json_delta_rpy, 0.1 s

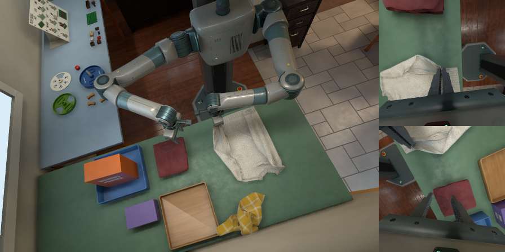R 477 -402 211, 0 0 -100, 84 -54 0, 60. L 445 -188 132, 0 0 -100, -100 -4 0, 5. Base. Camera 898 -292 1244, -40 -4 -91, 27 95 -16

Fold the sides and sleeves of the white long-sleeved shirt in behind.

{"left": {"position": {"x": 7.7, "y": 0.8, "z": 11.4}, "rotation": {"roll": 0.0, "pitch": 0.0, "yaw": 1.0}, "grip": 0.05}}
